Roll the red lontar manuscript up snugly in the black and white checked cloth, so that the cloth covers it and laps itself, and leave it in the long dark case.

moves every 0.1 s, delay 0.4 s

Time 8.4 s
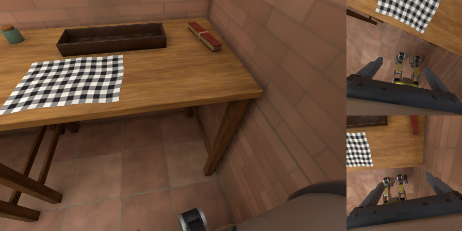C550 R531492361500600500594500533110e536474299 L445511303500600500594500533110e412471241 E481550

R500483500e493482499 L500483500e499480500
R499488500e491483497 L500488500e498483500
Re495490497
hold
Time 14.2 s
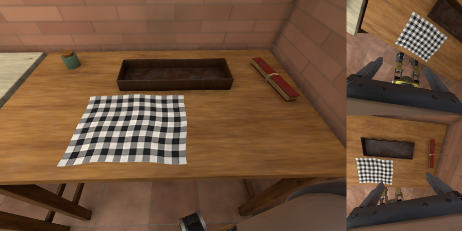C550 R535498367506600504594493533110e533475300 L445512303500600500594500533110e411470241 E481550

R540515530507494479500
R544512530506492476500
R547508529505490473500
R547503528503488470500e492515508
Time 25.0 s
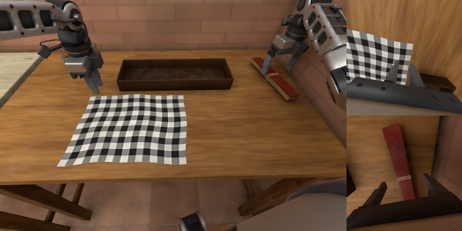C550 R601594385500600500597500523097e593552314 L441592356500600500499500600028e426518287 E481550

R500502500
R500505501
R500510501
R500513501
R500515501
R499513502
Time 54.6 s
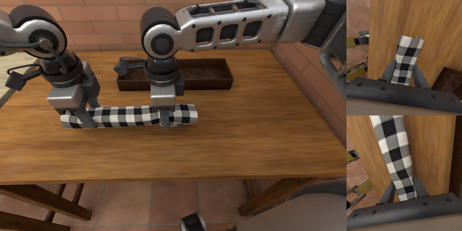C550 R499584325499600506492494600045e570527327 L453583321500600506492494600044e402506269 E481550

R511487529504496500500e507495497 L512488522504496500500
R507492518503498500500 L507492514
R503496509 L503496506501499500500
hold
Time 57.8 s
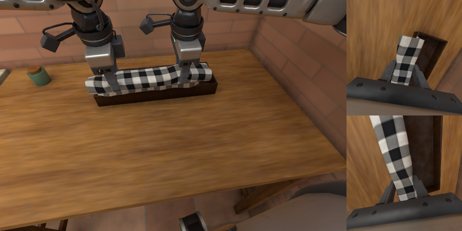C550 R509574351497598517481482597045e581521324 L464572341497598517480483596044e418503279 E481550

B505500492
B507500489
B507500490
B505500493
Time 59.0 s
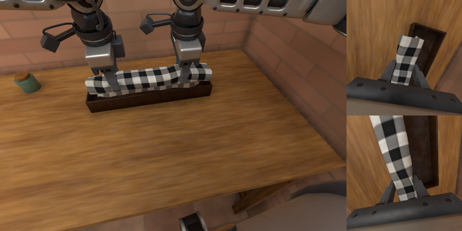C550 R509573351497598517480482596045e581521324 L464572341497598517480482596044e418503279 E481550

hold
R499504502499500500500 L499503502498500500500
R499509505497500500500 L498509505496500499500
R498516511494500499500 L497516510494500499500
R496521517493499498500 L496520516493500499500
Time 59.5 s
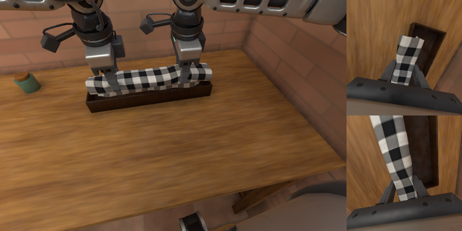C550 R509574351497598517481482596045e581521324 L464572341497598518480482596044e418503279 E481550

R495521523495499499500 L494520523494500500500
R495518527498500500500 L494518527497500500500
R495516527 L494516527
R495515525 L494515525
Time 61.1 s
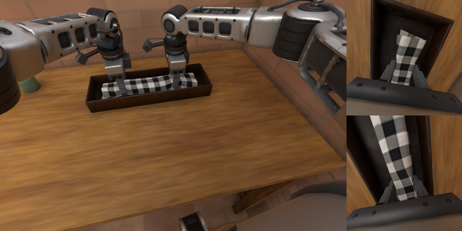C550 R504599374498600507480493598045e562534328 L459597365499600507479493598044e442531292 E481550

hold
hold
R500500500
R500499500 L500499500
R500495500 L500495500
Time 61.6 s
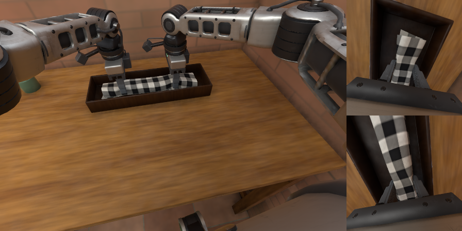C550 R504599375498600507480493598049e562534328 L459597365499600507479493598049e442531292 E481550

R500489499 L500489499
R500481497 L501481497
R501474494 L502474494
R503469486 L503469487
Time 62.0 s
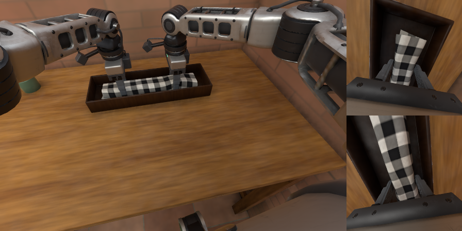C550 R504599375498600507480493598057e562534328 L459597365499600507479493598056e442531292 E481550

R505468478 L504468478
R506467470 L506467470
R507468466 L507467466e474465485
R507470466 L507469465
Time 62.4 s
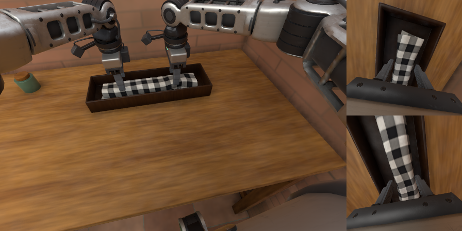C550 R504592373498600507480493598057e564531328 L459590363499600507479493598056e439525291 E481550

R506474469e514486495 L506474469
R504481478e509488496 L505482478
R503489487 L503489487
R501496494 L501495494
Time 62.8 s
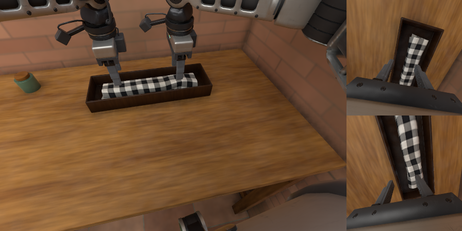C550 R506579363498600507480492598057e573524326 L461578354499600508479492598056e426511286 E481550

hold
hold
R500500501
hold
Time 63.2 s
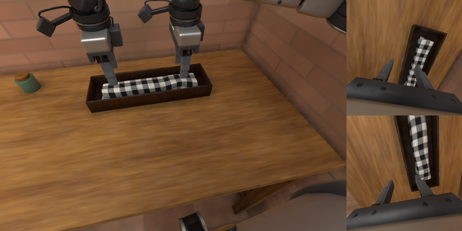C550 R509569352498600507480492598057e578520325 L464567342499600508479492598056e421503281 E481550

hold
hold
hold
hold
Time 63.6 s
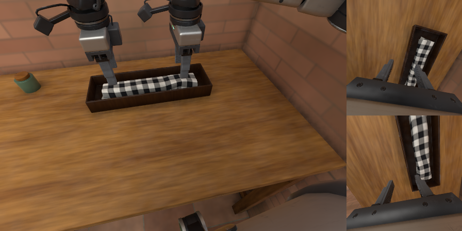C550 R509569351498600507480493598057e578520324 L464567341499600507479493598056e421503281 E481550

hold
hold
hold
hold
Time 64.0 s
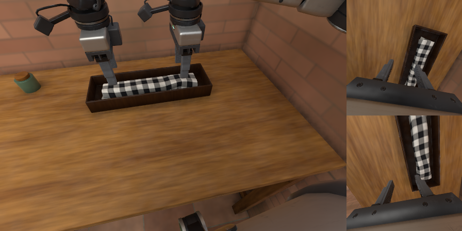C550 R509569351498600507480493598057e578520325 L464567341499600507479493598056e421503281 E481550

hold
hold
hold
hold
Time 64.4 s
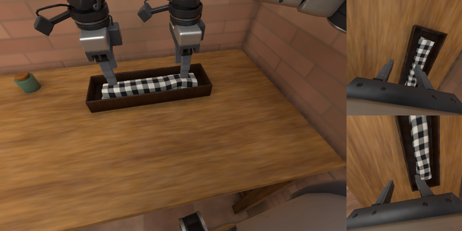C550 R509569351498600507480493598057e578520325 L464567341499600507479493598056e421503281 E481550

done
